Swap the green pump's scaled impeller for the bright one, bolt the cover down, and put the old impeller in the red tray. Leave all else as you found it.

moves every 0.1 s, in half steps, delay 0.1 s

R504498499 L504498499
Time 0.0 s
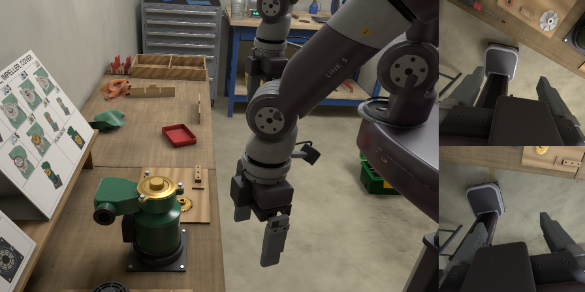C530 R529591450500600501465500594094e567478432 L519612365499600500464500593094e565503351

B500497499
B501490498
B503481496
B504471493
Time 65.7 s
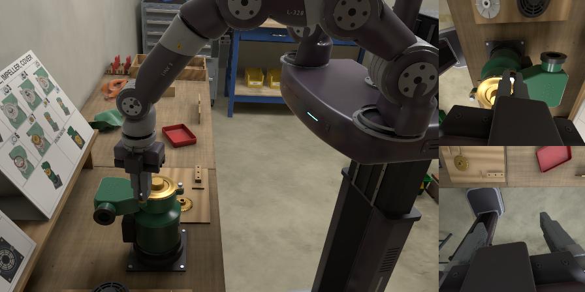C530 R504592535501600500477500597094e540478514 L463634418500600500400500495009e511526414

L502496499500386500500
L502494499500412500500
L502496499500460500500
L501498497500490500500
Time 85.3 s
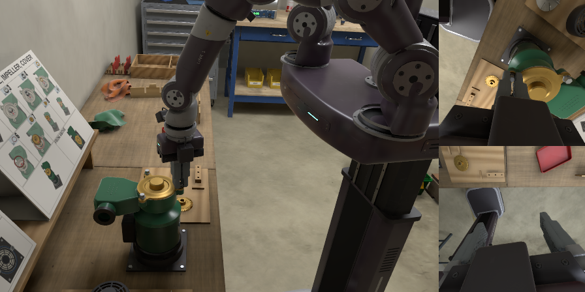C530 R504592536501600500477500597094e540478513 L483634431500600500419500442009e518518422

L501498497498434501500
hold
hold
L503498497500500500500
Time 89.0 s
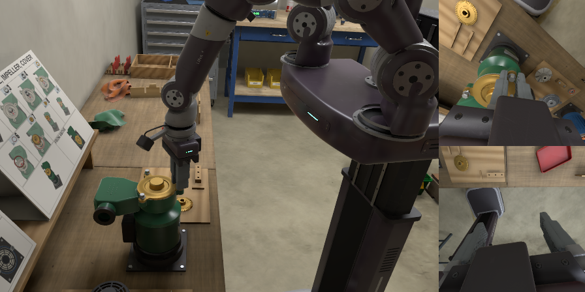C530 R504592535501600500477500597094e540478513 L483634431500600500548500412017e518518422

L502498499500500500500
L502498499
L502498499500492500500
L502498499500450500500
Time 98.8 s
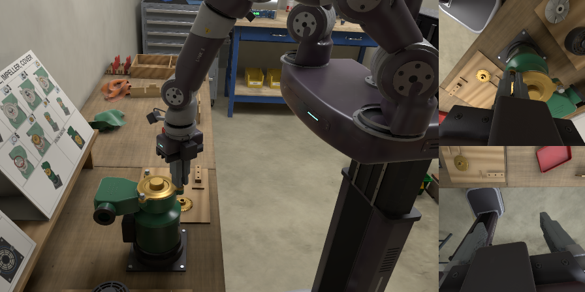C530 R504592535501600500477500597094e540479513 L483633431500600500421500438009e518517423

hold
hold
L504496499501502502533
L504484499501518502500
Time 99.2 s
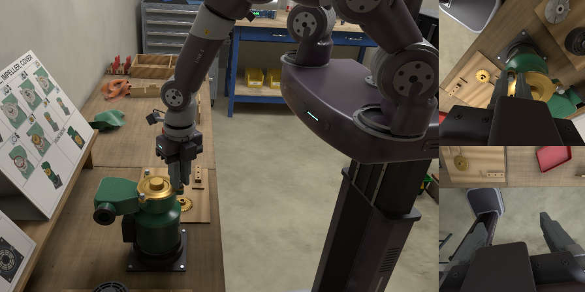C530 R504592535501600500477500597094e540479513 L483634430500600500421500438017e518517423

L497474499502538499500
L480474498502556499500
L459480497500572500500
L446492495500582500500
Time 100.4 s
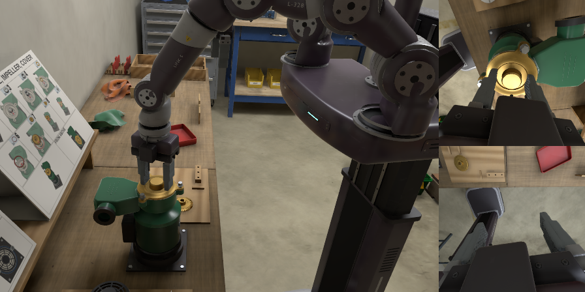C530 R504591536501600500477500597094e540479513 L469634430500600500405500530050e513524421

L502498499500500500460
L502498499500500500490
L502498499501500502490
L504490499501500502490
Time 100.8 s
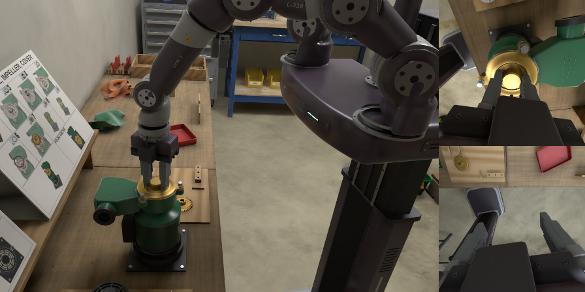C530 R504592535501600500477500597094e540479513 L469634430500600500405500531033e513524421

L503484497
L501486497
hold
L502494499
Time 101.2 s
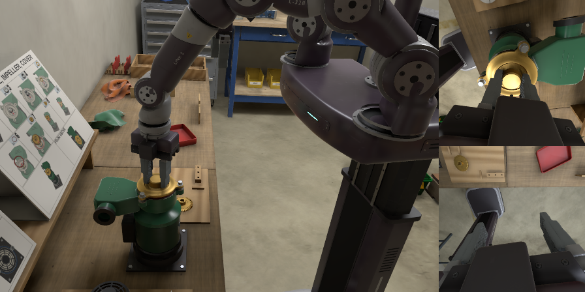C530 R504592536501600500477500597094e540479513 L469633430500600500405500531033e514522421

hold
hold
hold
R498504482500500500466 L502482499
R492510463 L503466495
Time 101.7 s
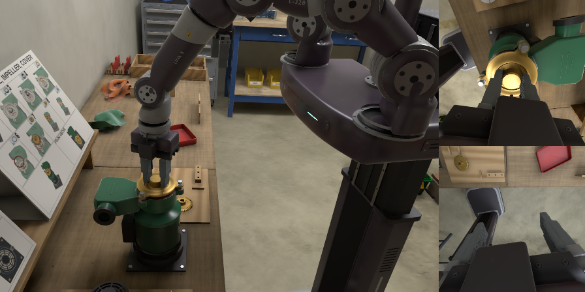C530 R504592536501600500477500597094e540479513 L469633430500600500405500531033e514522421

R485516440 L510458478
R479524416 L518460458
R475528405499500503500 L526472431
R473528399 L533488409
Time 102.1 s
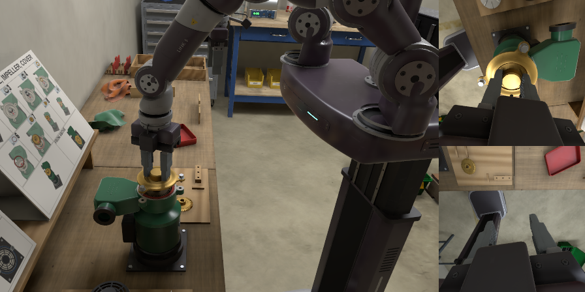C530 R499597521501600501478499597060e533481507 L471624423499600500405499531033e517514415

R473530397 L537496402
R473530397 L537498400
R471530398 L537498400
R471530398 L539500401
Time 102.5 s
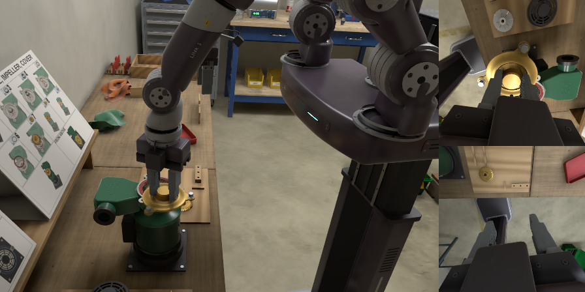C530 R493603501500600502478499597060e526484500 L478624404499600501405499531033e520511406

R471532398 L539500401
R471532400 L535498402
R471532398 L536498404499500498500
R471530398 L533500414
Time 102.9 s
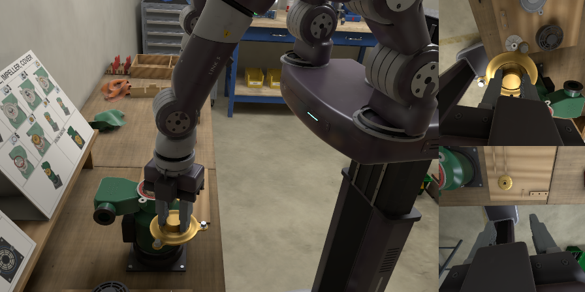C530 R485611476500600501478499597060e516494483 L486624380499600500405499531033e524509389

R471530398 L525500435
R471532398 L518498458
R470532401 L511496482
R470532401 L505496496
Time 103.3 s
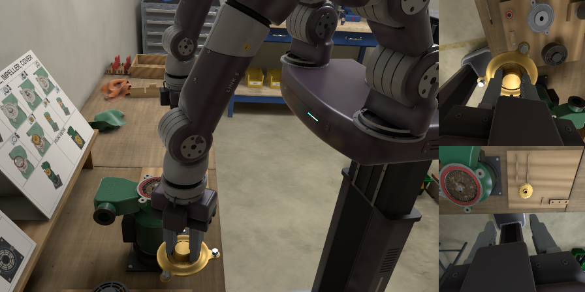C530 R478618454500600502478498597060e511504469 L490625367500600500405500531033e526510383

R471530404496500499500
R473526412
R481520435
R488512458
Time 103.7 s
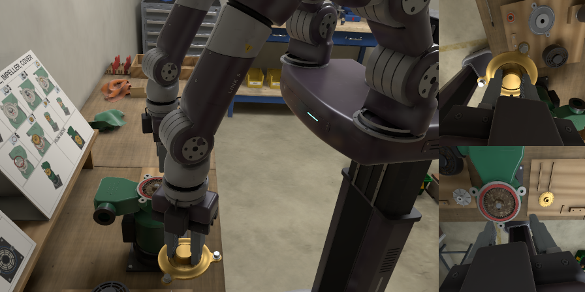C530 R471625433501600501478499597060e508515459 L490625367500600500405500531033e526510383

R496504480
R501500496
hold
hold
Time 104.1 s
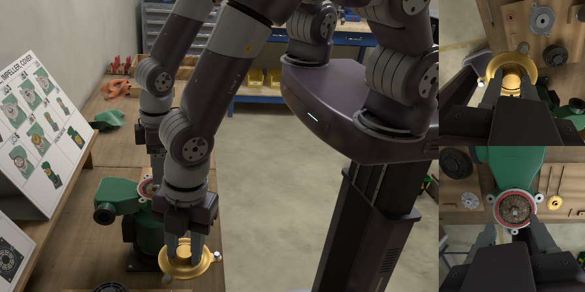C530 R470626429500600500478500597060e507517457 L491625367500600500405500531033e526510383

hold
hold
R501498504 L501496504
R502496506 L500496506
hold
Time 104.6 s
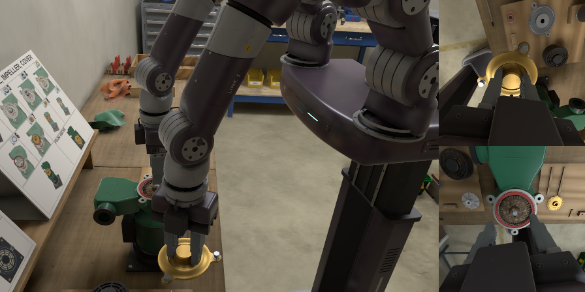C530 R469626429500600500478500597060e507517458 L490625367500600500405500531033e526510383

hold
hold
R499510504500500500476
R498522507
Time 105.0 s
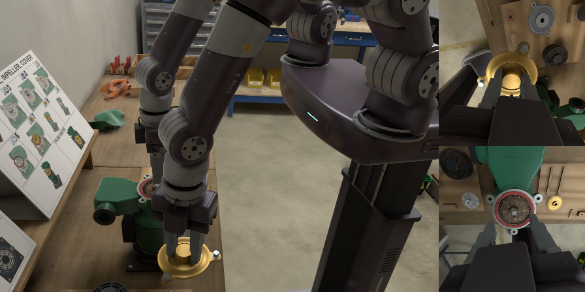C530 R469627430500600500478500597058e507518457 L490625367500600500405500531033e526510383

R496528508
R498530507
R500528506
R501522504
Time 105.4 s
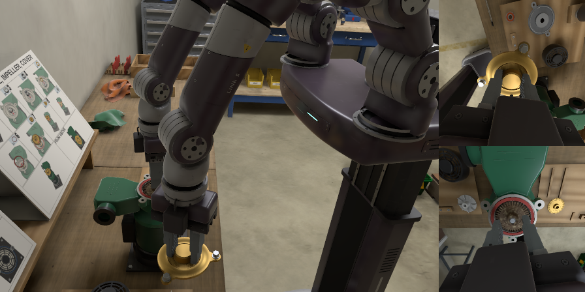C530 R468634431501600500478500597036e505523457 L490625367500600500405500531033e526510383

R503518503501500502500
R503516503
hold
R501500502
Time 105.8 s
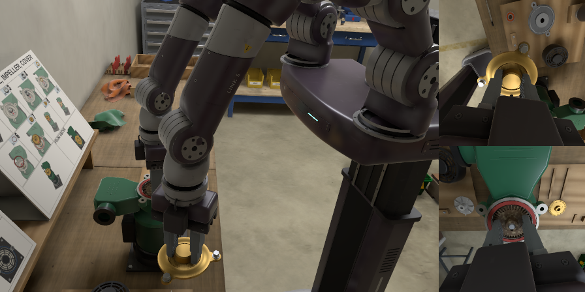C530 R469637431500600501478499597036e504525456 L490625367500600500405500531033e526510383

R501498502500500500464
hold
hold
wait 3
R503486503
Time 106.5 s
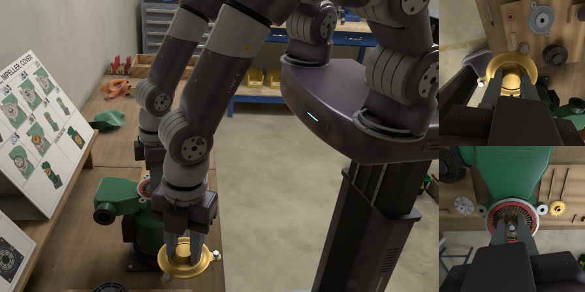C530 R468637431500600501478499597021e504526456 L490625367500600500405500531033e526510383

R503474503
R501466502
R503462501
R503460501
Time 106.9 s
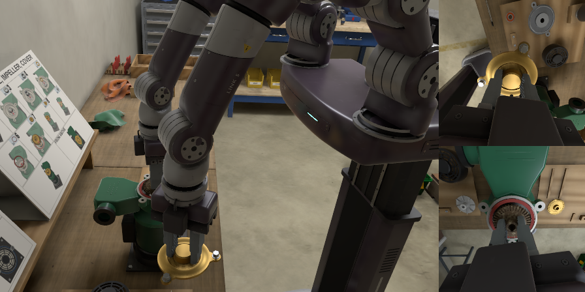C530 R468632431500600501478499597021e506521457 L490625367500600500405500531033e526510383

R503466503
R501480504
hold
hold
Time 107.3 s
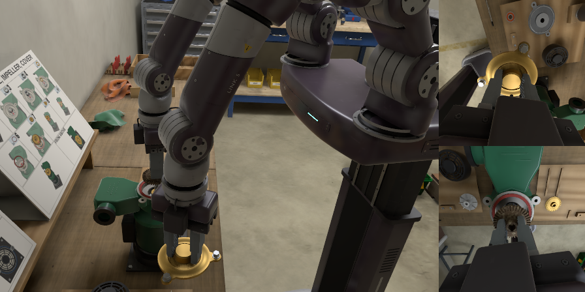C530 R468626431500600501478499597021e507517458 L490625367500600500405500531033e526510383

hold
R504498520
R507496540
R509496566
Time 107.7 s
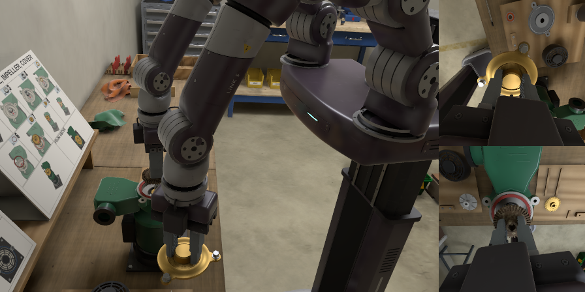C530 R469627433500600501478499597021e506516460 L490625367500600500405500531033e526510383

R511496591
R513498605500500500500
R515498609
R514496613
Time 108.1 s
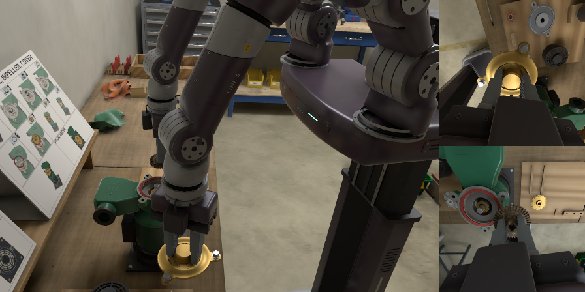C530 R471627453500600500478500597021e505510472 L490625367500600500405500531033e526510383

R513496609
R515498609
R515500609
R515510609
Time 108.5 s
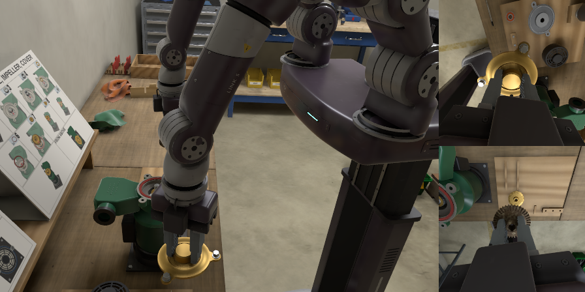C530 R474627477500600499477501597021e504506486 L490625367500600500405500531033e526510383

R513524605
R511548591
R509572579503500501500
R508586563
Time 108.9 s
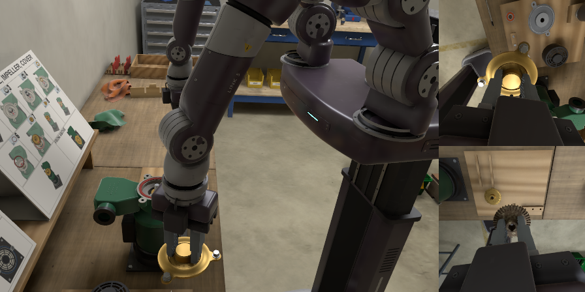C530 R477635498500600499477501597021e498514500 L490625367500600500405500531033e526510383

R508594550e454584538 L502496499e502500499
R507596542e472546518 Le497500499
R506600538e471598533
R506602536e481602532 Le498502501
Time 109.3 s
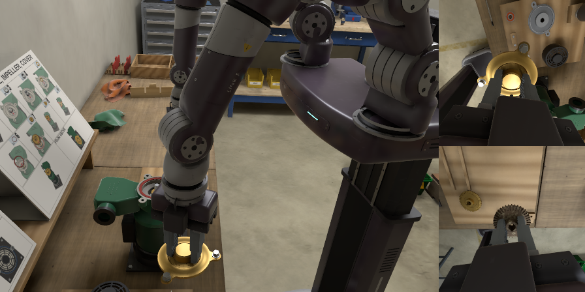C530 R478656509500600500477500597021e490533508 L490625367500600500405500531033e526510383

R504598532e495602529 Le496500501
R506582523
R502562514
R502544506e509548503 Le496500501
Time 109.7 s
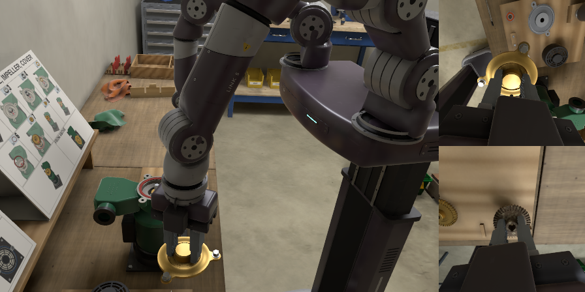C530 R479677515501600500477500597021e489552512 L490625367500600500405500531033e526509383

R503528501e512534498 Le496500499
R502518499
R502516499
R502510499
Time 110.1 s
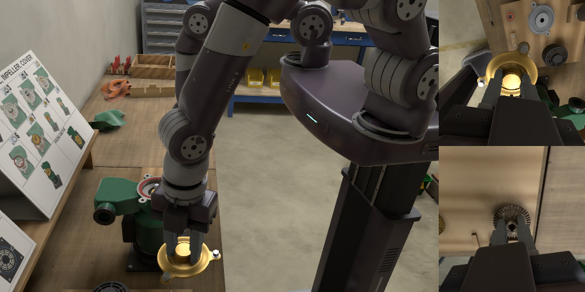C530 R479683515500600500477500597021e491558512 L490625367500600500405500531033e526509383

hold
hold
R502502499500500500515
hold
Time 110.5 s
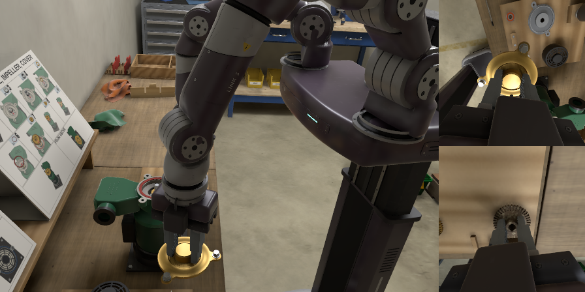C530 R479684515500600500477500597021e491558512 L490625367500600500405500531033e525509382

hold
hold
R501490502
R501474502
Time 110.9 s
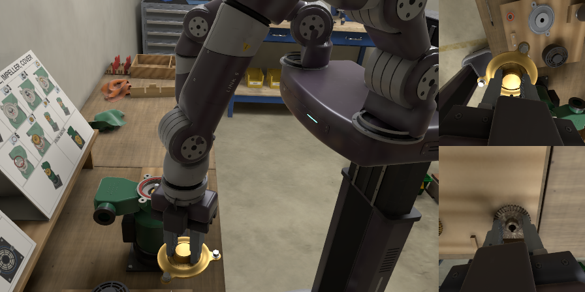C530 R479684515500600500477500597036e491558512 L490625367500600500405500531033e526509383

R503458495500500500524
R503444484
R506450460
R509470430e503472438
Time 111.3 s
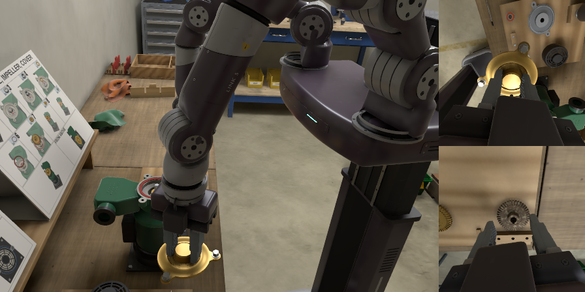C530 R479675513500600500478500597060e491547509 L490625367500600500405500531033e526509383

R508488409e505490420
R511496398e504498410
R510500396e508502409
R509500400e521506415 Le498502501
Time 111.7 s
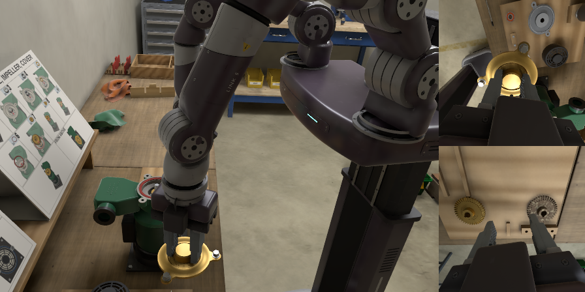C530 R480672495500600500477500597060e492546495 L490625367500600500405500531033e525509382

R509500417
R505500439
R505500465
hold
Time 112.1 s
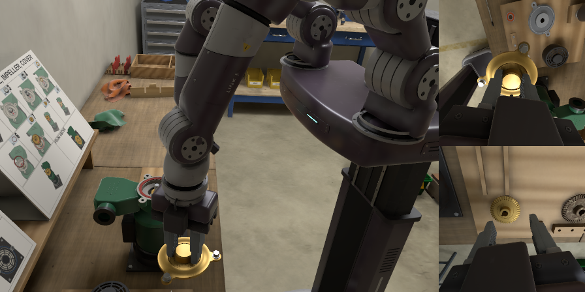C530 R481673476500600501477499597060e495547479 L490625367500600500405500531033e525509382

hold
hold
R500510500498500501476
R499522498
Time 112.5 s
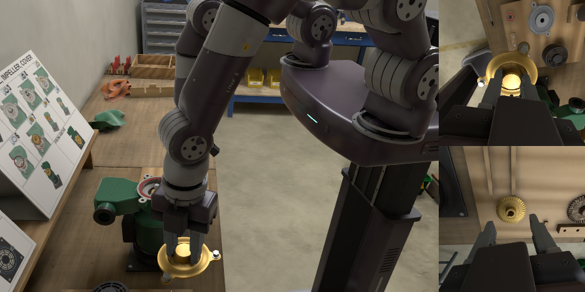C530 R481673475500600500477500597057e495548479 L490625367500600500405500531033e525509382

R499528498
R499532498
R500528500
R501522502
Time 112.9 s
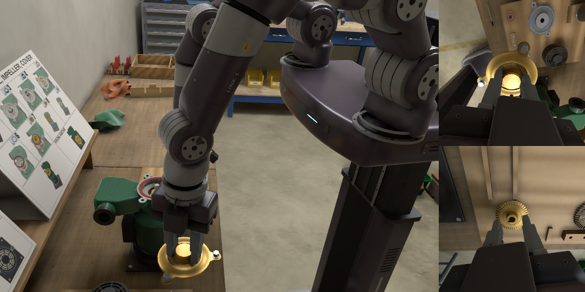C530 R481680475501600500477500597036e495555479 L490625367500600500405500531033e525509382

R503518501
R503514501
R503508501
hold
